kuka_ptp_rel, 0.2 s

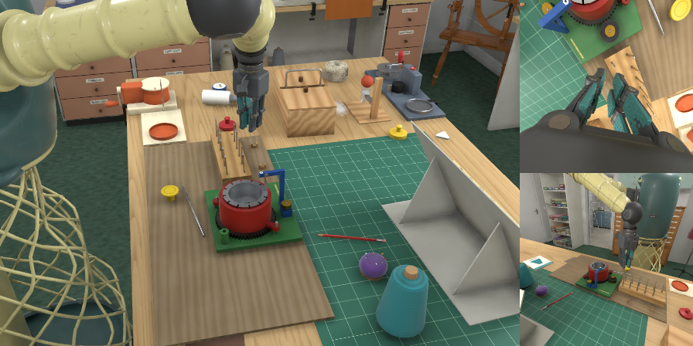R joints 114 38 51 114 -81 -62 33, 664 -139 211, 0 -1 -100, -57 82 0, 16. Torso joints 844. Base. Camera 219 -1276 919, 31 75 -58, 92 -38 0

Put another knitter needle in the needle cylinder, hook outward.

PTP_REL {A1 -1.47, A2 -3.01, A3 1.63, A4 -1.49, A5 0.83, A6 -0.13, A7 -6.31}
